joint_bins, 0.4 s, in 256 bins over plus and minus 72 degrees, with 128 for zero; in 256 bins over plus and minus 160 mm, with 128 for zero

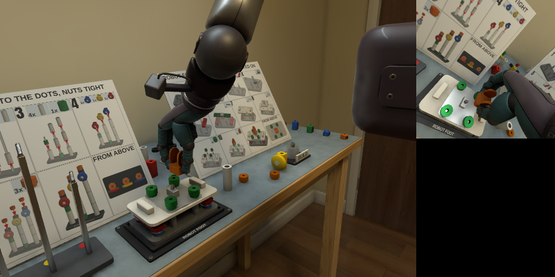R joints 18 59 36 123 37 -46 -45, 472 101 111, 0 0 -100, 100 -1 0, 26, tips 15 27 124, 24 68 125, 6 68 125, -10 41 56, -22 41 51. Torso joints 876. Base. Camera 54 396 329, 71 -63 -31, -68 -73 -6

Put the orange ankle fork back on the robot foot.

125 132 128 127 128 124 129 29 128 128 128 128 128 128 128 128 128 127 129 128 128 128 128 128 128 128 128
